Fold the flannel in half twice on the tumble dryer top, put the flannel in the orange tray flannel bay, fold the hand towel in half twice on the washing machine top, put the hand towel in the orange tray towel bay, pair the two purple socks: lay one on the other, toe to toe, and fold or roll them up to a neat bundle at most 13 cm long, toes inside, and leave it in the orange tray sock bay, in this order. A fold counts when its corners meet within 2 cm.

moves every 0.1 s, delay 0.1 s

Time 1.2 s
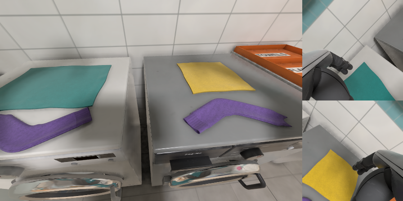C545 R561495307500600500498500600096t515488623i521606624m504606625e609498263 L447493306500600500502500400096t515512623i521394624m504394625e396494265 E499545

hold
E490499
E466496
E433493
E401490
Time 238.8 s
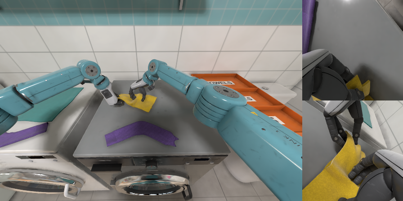C540 R480593366499600500407499536040t516521624i522578625m504575625e541545299 L453590361515567573463436567000t515465625i521451625m504449627e397546288 E500540

Rt499498500i499497500
R501497500t500505500i499493500m500497500
R502493500t501514497i499487498m500494499
R504486500t502524494i499481496m500491498
R504478500t501518495i500486497m500492498
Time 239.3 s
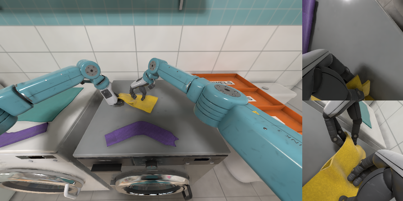C540 R481590366500600500407500536020t517533621i521566623m504569624e543543299 L453589361515567573463435567000t515465625i521451625m504449627e397546288 E500540

R500501500t499488503i501507502m500504501
Ri501512503 L500500500
hold
Rt499492501m500502501
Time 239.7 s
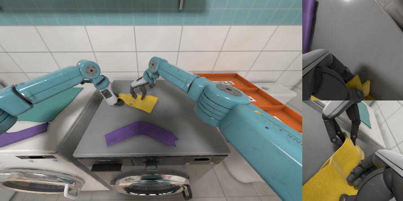C540 R481590366500600500407500536034t516523624i521572625m504573625e542544299 L453590361515567573463436567000t515465625i521451625m504449627e397546288 E500540

hold
hold
R501495500
R502488500
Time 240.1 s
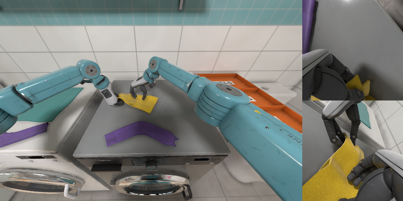C540 R482590366500600500407500536037t515521624i521573625m504573625e543543299 L453589361515567573463436567000t515465625i521451625m504449627e397546288 E500540

R505481500500501500500
R507478499501503501500
R509481498502507503500
R510487497503510504500
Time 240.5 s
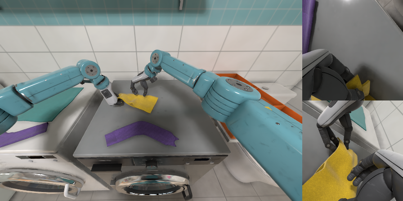C540 R484581365498600502409498541037t515521624i521573625m504573625e551540301 L453589361515567573463436567000t515465625i521451625m504449627e397546288 E500540

R511489496503512504500e539494502
R510490495503512505500
R510491495503512505500
R510492494504512505500
